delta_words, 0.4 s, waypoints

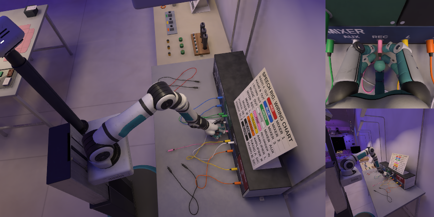R 203 1333 639, 67 74 4, -56 54 -63, 22, tips 0 -24 147, 23 -8 147, 7 10 142, 12 -17 93, -15 -9 147. Base. Camera 2225, -11 84 53, 99 13 0

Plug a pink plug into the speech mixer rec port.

R down 1 tipaway 0 open 4t500500500i500500500m503505504r500500500l497503500 B500500500
